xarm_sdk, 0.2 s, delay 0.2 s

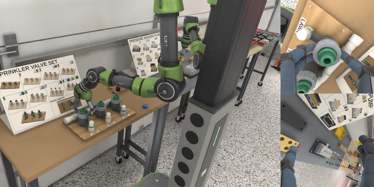R 389 -485 261, 53 -46 -71, 53 -47 71, 126, tips 0 -75 146, 12 74 147, -12 74 147. L 380 323 85, 0 0 -100, 88 47 0, 49, tips 0 34 145, 12 -32 147, -12 -33 147. Camera -433 893 792, 55 -67 -50, -73 -67 11
right.set_servo_cartesian([388.5, -485.2, 261.3, 135.1, -0.1, 49.0])
right.set_gripper_position(850)
right.move_thumb(0.0, -74.9, 145.6)
right.move_index(11.5, 73.7, 146.7)
right.move_middle(-11.5, 73.7, 146.7)
left.set_servo_cartesian([380.4, 322.7, 85.4, 179.9, -0.1, 118.1])
left.set_gripper_position(333)
left.move_thumb(0.0, 34.0, 145.1)
left.move_index(11.5, -31.9, 146.5)
left.move_middle(-11.5, -32.9, 146.8)

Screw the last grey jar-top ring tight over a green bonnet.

right.set_servo_cartesian([388.2, -485.6, 261.2, 135.2, -0.2, 49.0])
right.move_index(11.5, 73.6, 146.8)
right.move_middle(-11.5, 73.6, 146.8)
left.set_servo_cartesian([379.4, 321.4, 85.2, 179.9, 0.0, 118.0])
left.set_gripper_position(444)
left.move_thumb(0.0, 43.7, 145.3)
left.move_index(11.5, -42.6, 146.6)
left.move_middle(-11.5, -42.6, 146.9)
